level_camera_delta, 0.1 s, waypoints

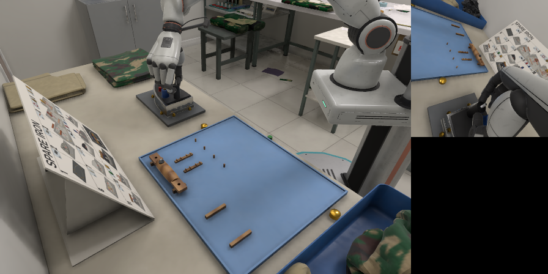R -118 454 858, 0 100 -1, -25 -1 -97, 11, tips 23 43 155, 25 87 156, 9 63 99, -14 59 88, -30 57 79. Base. Camera 551, -1 61 79, 100 2 0

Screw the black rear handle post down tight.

R500500499500500500503t492499500i509501500m500500500r500500500l500500500 B500500500
